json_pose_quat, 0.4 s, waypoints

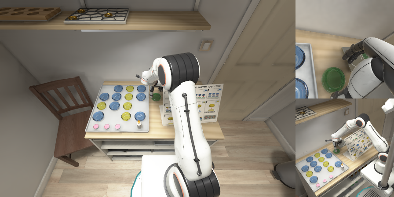R 713 80 74, 1 0 -100, 76 -65 1, 104, tips 21 4 177, 34 129 178, 9 129 178, -14 57 93, -31 56 85. Base. Head 0 50. Camera 19 157 828, 64 0 -77, 0 -100 0
{"arm": {"position": [0.713, 0.080, 0.074], "rotation": [0.004, 0.907, 0.420, 0.002], "gripper": 0.104, "thumb": [0.021, 0.004, 0.177], "index": [0.034, 0.129, 0.178], "middle": [0.009, 0.129, 0.178], "ring": [-0.014, 0.057, 0.093], "little": [-0.031, 0.056, 0.085]}, "base": [0.000, 0.000, 0.000], "head": [-0.001, 0.881]}

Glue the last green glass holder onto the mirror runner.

{"arm": {"position": [0.710, 0.080, 0.023], "rotation": [0.005, 0.907, 0.422, 0.002], "thumb": [0.022, 0.005, 0.177], "index": [0.034, 0.128, 0.178], "ring": [-0.014, 0.057, 0.094], "little": [-0.030, 0.056, 0.084]}}
